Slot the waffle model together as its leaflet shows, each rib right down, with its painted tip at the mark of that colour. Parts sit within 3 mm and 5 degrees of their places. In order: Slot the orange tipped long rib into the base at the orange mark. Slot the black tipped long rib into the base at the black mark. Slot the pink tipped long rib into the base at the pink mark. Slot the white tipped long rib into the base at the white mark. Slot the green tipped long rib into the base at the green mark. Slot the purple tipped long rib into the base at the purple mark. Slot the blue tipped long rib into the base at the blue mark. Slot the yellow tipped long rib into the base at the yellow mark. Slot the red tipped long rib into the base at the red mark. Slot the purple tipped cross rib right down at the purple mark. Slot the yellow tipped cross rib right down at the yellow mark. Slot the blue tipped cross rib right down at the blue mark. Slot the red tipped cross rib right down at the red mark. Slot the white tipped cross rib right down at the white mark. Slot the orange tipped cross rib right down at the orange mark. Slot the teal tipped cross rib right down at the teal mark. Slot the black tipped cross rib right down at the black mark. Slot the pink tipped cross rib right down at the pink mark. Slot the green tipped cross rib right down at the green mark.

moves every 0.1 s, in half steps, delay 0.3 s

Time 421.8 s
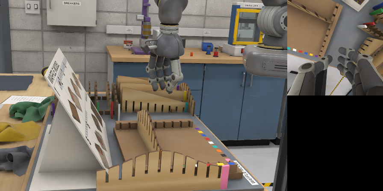C516 R524568527503599512451491587016t500480676i530519678m500518678r470518678e578428556

R522502580500560497500
R523502579502560496500
R523500579499560496500
R525502580499560496500
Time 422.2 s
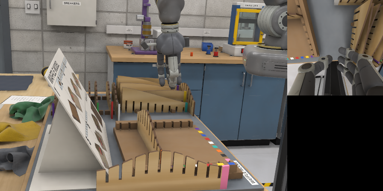C516 R529568544511599508496493600016t500480676i530519678m500518678r470518678e582425562

R526504582499560496500
R526504582500560497500
R526504582499560499500
R526504582497560497500
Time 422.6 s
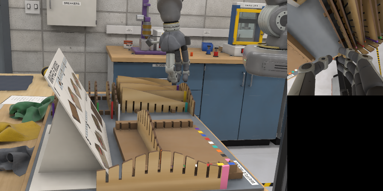C516 R535569564516599499547493588016t500480676i530519678m500518678r470518678e586423570

R526504582497560497500
R526502582499558499500e512498537
R528502581499558499500e514498536
R525506569497548500500e506500527
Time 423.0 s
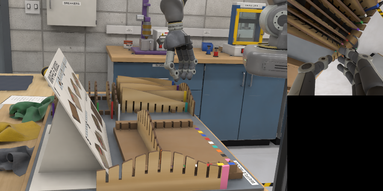C516 R540569580516598491578493562016t500480676i530519678m500518678r470518678e587422574

R516510550497536500500
R509512530500522500500
R506512516501512499500
hold
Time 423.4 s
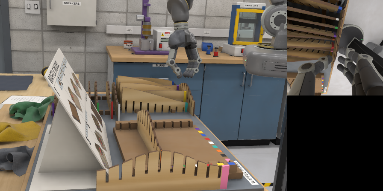C516 R546571597511598482597494524016t500480676i530519678m500518678r470518678e589422583

hold
R500500500
hold
hold
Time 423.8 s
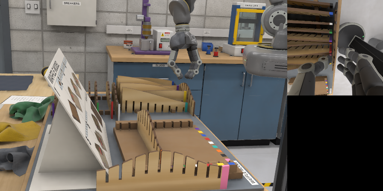C516 R547572600510598482598493519016t500480676i530519678m500518678r470518678e588423584

R501516499
R502532496
R500536497
R501532499
R503524500
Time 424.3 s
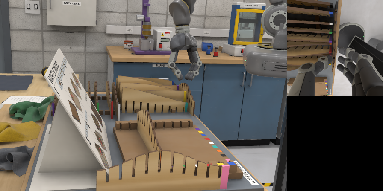C516 R547576599510598482598493519016t500480676i530519678m500518678r470518678e585424585

R503516500
hold
hold
hold
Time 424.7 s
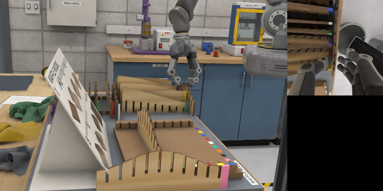C516 R547581599510598482598493519016t500480676i530519678m500518678r470518678e581427587

R500500500t500505500i500495500m500495500r500495500
hold
Rt500505500i500495500m500495500r500495500
Rt500505500i500494500m500495500r500495500
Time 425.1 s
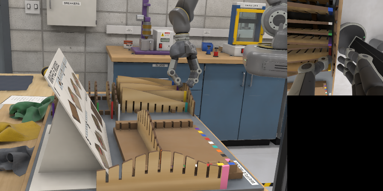C516 R547582599510598483598493519015t500480676i530518678m500518678r470518678e581427587

Rt500505500i500494500m500495500r500495500
Rt500505500i500494500m500495500r500495500
Rt500501499i500499499m500499499r500499499
Rt500511495i500494497m500495497r500495497
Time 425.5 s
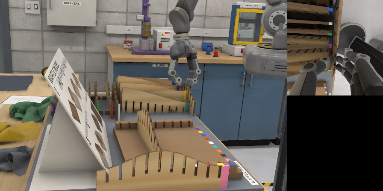C516 R547582599510598483598493519004t500485676i530512679m500512678r470512678e581427587

Rt500522489i500489495m500489495r500489495
Rt500529484i500484493m500485493r500485493
R500492500
R501480499m500485494r500485494
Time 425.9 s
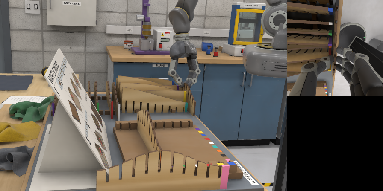C516 R547582599510598483598493519001t500486676i530511678m500511678r470511678e581427587

R501454499
R501424499
R501416499
R500430500
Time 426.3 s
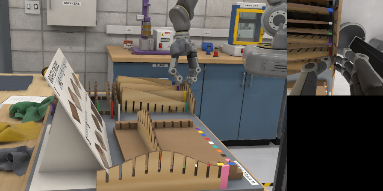C516 R547579599510598483598493519000t500487675i530510678m500510678r470511678e582426586

R499452501
R497472500
R499486499
R500494500
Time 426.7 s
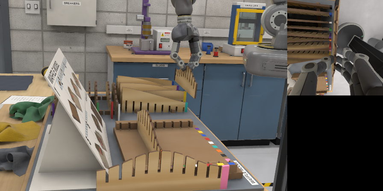C516 R547562599509598483598494519000t500487675i530510678m500510678r470510678e596419581

hold
hold
hold
R494488481500488500500
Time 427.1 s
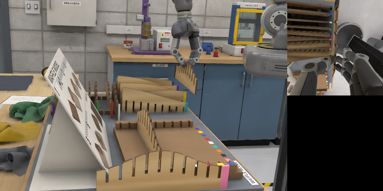C516 R547559599510598483598493519000t500487675i530510678m500510678r470510678e599418579

R488478463500474500500
R480478442500460500500
R475486428500450500500
R472490422499446499500
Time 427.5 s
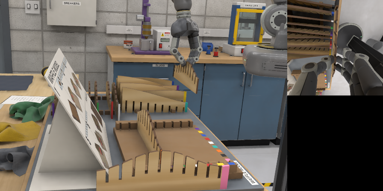C516 R546558596511598483596493525000t500487675i530510678m500510678r470510678e599418579

R471490421499444499500
R471488421499444499500
R470486422499446499500
R470488422499446499500
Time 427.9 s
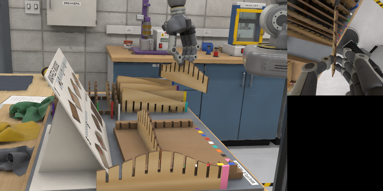C516 R540554578518598490576493564000t500487675i530510678m500510678r470510678e598418574

R470492422500446500500
R471492421500446500500
R474492421499446499500
R474492421499444499500
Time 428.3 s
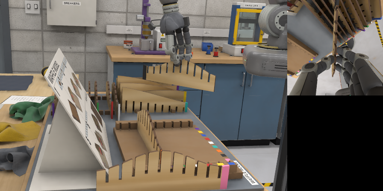C516 R533552561522598498543492590000t500487675i530510678m500510678r470511678e593420569

R472492419500444500500
R472492419500446500500e471514480
R474492421500446500500
R474494424500446500500
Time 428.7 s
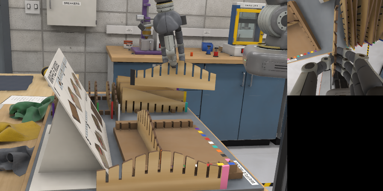C516 R528550545522597507507492599000t500487675i530510678m500510678r470511678e589422565

R475496422500446500500
R477496421500446500500
R477494421500446500500
R474494421500444500500
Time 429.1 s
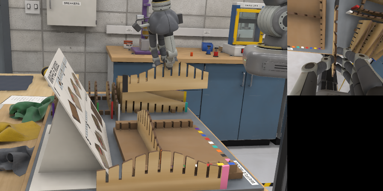C516 R522549526517597516461491592000t500487675i530510678m500510678r470511678e580426558

R472496422500444500500
R472496422501446501500
R474494421501446501500
R475496422500446500500
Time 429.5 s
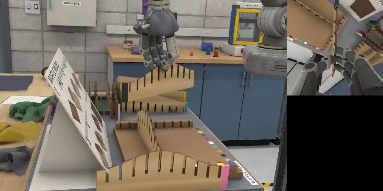C516 R517548510510597522430491571000t500487675i530510678m500510678r470511678e576430552

R474500424500444500500
R474502424501444501500
R472504422500446503500
R472506422499446501500
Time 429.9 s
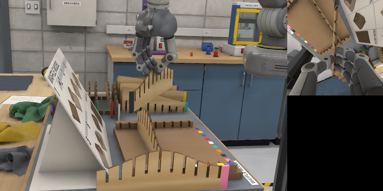C516 R511547493500597525407491535000t500487675i530510678m500510678r470511678e571436544

R475512428499448501500e479532471
R482546448500460503500e474536475
R490578468500474503500
R495582486499486501500
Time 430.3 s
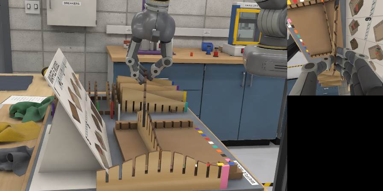C516 R504549474489597523401491489000t500487675i530510678m500510678r470511678e565445533

R497566494
R500542500499500501500
R501522501
R501508501
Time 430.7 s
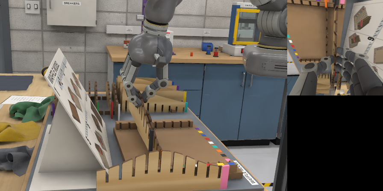C516 R503564469485597522403491476000t500487675i530510678m500510678r470511678e561451530

hold
hold
hold
hold
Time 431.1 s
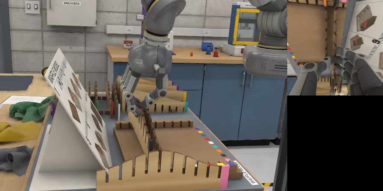C516 R503568469485597521403490477000t500487675i530510678m500510678r470511678e559454528

R503502500500498500500
R504504499499498501500
R503508497
R501512499501500501500
R502512496
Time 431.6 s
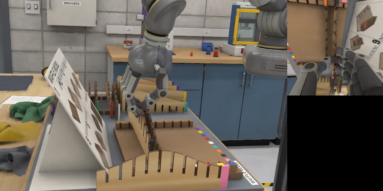C516 R503569469485597521404490476000t500487675i530510678m500510678r470511678e560454528

R503510494497500500500
R501512501493500498500
R500514506490500498500
R500512503493500498500
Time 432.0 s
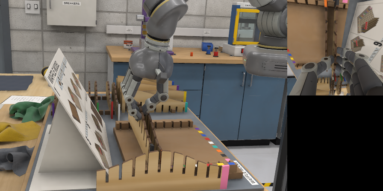C516 R503571468484596521404489476000t500488675i530510678m500510678r470511678e559455527

R500506503
hold
hold
hold
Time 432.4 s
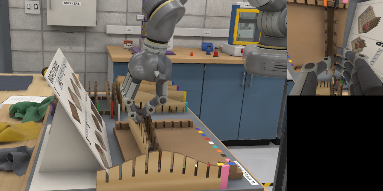C516 R503574469485597516403489476000t500488675i530510678m500510678r470511678e558454530

Rt500526486i500484493m500485493r500484493
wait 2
Rt500514494i500492497m500492497r500492497
Rt500501500i500499500m500500501r500500501
Rt500498500i500501500m500502500r500502500
Rt500497500i500503500m500503500r500503500
Rt500497499i500504499m500504499r500504499
R500500500
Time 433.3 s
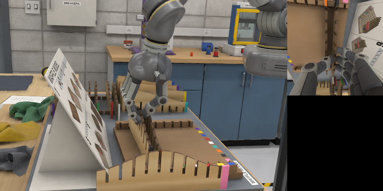C516 R503574470485597516403489476002t500486676i530511679m500511679r470511679e558454530

Ri500503500
Rt500499500i500502500
hold
hold
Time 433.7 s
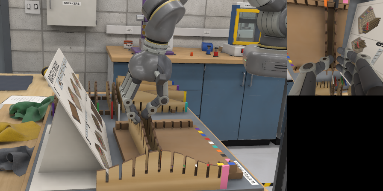C516 R503574469485598516403489476008t500483675i530515678m500515678r470515678e558454530

R500476500500498500500t500497501i500503500m500503500r500503500
R500454497500494500500
R506458483499484499500i500502500
R513478469497470497500t500498500
R514492462499464499500
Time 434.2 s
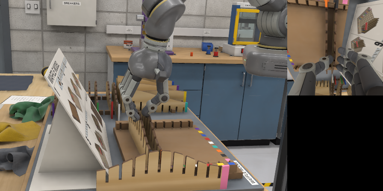C516 R503569469484598516404489474013t500481676i530518678m500517678r470517678e559452531

R514498462499464499500
R514500462499464499500
R511502465499464499500
R513502464497464497500e490510501
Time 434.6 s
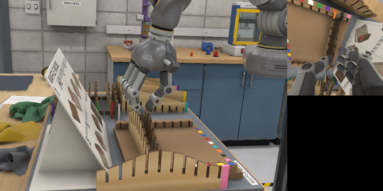C516 R506566461483598510413490451015t500480676i530518678m500518678r470518678e560451531

R513500461497464497500e490512501
R512500462499464499500e492512497
R512500462499464499500
R512500462499464499500
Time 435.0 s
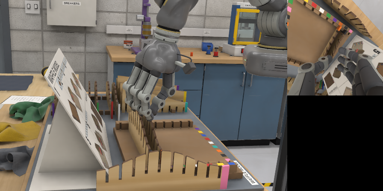C516 R509566454482598505427491432016t500480676i530518678m500518678r470519678e559453530

R513502464499462499500
R514502462499462496500
R514504462500464497500
R513504461499464499500
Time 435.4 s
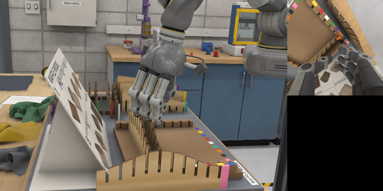C516 R512566445483599499453491412016t500480676i530518678m500518678r470519678e557456528

R513504461499464499500
R512506462500464497500
R512506462500464497500
R512508462500464497500
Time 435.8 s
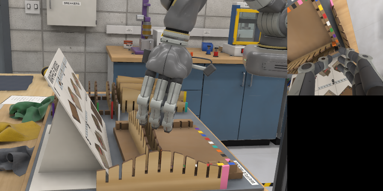C516 R514567437486599495476492403016t500480676i530518678m500518678r470519678e556460526

R510508464499466499500
R508510471499472499500
R507510478501478499500
R505508487500486500500
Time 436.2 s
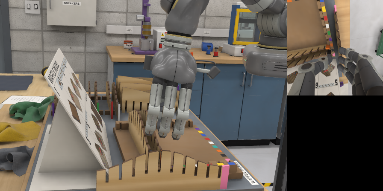C516 R517569428490599492506492401016t500480676i530518678m500518678r470519678e555467521

R503508492500492500500
R501506499500496500500
R501502499
hold
